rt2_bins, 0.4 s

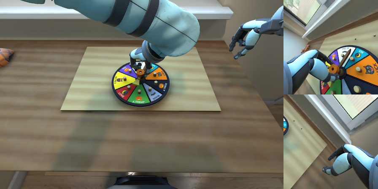R 579 -293 923, 0 1 -100, 100 0 0, 14, tips 13 21 105, 13 58 106, 5 37 62. L 562 4 854, 0 0 -100, -58 -81 0, 18, tips 11 -17 105, 14 -59 105, 6 -37 60. Base. Head 0 35. Camera 268 -2 1155, 54 0 -84, 0 -100 0

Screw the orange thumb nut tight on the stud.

0 128 128 128 128 128 128 212 128 128 128 128 128 128 128 128 128 128 128 128 128 128 128 255 126 119 127 130 136 126 128 128 128 128 128 128 128 128
